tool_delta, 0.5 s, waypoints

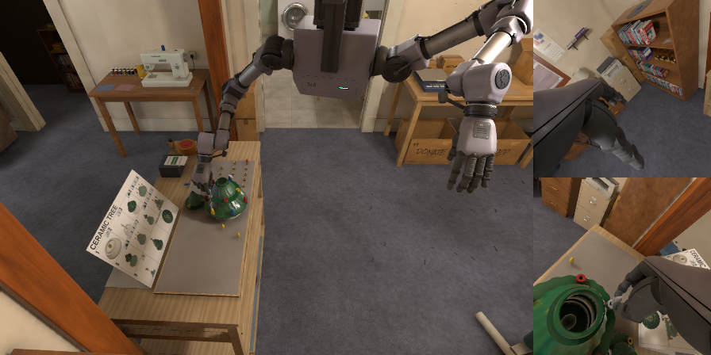R -296 962 957, 0 100 0, -23 0 -97, 1, tips 15 34 124, 21 55 125, 5 45 63, -12 43 56, -28 41 51. L 454 530 576, 0 100 0, 32 0 95, 96, tips 15 12 123, 26 -105 124, 5 -106 125, -16 -106 122, -40 -102 103. Base. Camera 1996, -2 68 73, 100 4 0

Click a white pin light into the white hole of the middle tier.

R501501510500500500499t503513496i499487494m500500500r500500500l500500500 L500500500 B500500500
